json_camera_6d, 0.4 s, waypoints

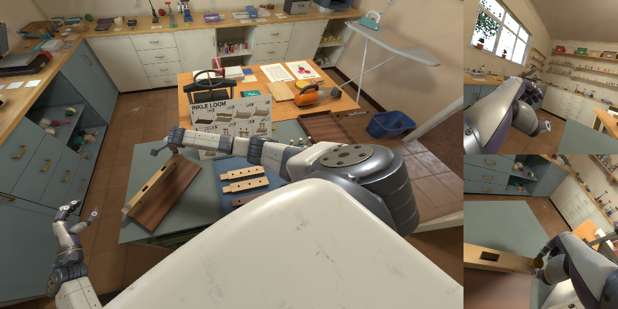R -288 -13 803, -1 56 83, -67 -62 41, 11, tips 14 29 125, 16 64 126, 6 45 74, -10 41 66, -22 40 59. L -553 198 597, 12 -60 79, 79 54 29, 46, tips 15 -16 124, 20 -77 125, 4 -77 125, -13 -78 121, -28 -80 109. Base. Camera 1611, 0 -56 -83
{"right": {"position": [-0.288, -0.013, 0.803], "rotation": [-0.743, 0.549, -0.384, -0.670, -0.618, 0.411], "gripper": 0.011, "thumb": [0.014, 0.029, 0.125], "index": [0.016, 0.064, 0.126], "middle": [0.006, 0.045, 0.074], "ring": [-0.010, 0.041, 0.066], "little": [-0.022, 0.040, 0.059]}, "left": {"position": [-0.553, 0.198, 0.597], "rotation": [0.603, -0.586, -0.541, 0.789, 0.541, 0.293], "gripper": 0.046, "thumb": [0.015, -0.016, 0.124], "index": [0.020, -0.077, 0.125], "middle": [0.004, -0.077, 0.125], "ring": [-0.013, -0.078, 0.121], "little": [-0.028, -0.080, 0.109]}, "base": [0.000, 0.000, 0.000]}

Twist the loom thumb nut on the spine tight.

{"right": {"position": [-0.289, -0.013, 0.802], "rotation": [-0.742, 0.555, -0.376, -0.670, -0.611, 0.421], "gripper": 0.019, "thumb": [0.014, 0.023, 0.125], "index": [0.016, 0.071, 0.126], "middle": [0.006, 0.045, 0.074], "ring": [-0.010, 0.041, 0.066], "little": [-0.021, 0.040, 0.060]}, "left": {"position": [-0.553, 0.198, 0.597], "rotation": [0.603, -0.586, -0.541, 0.789, 0.540, 0.293], "gripper": 0.046, "thumb": [0.015, -0.016, 0.124], "index": [0.020, -0.077, 0.125], "middle": [0.004, -0.078, 0.125], "ring": [-0.013, -0.077, 0.121], "little": [-0.028, -0.080, 0.110]}, "base": [0.000, 0.000, 0.000]}
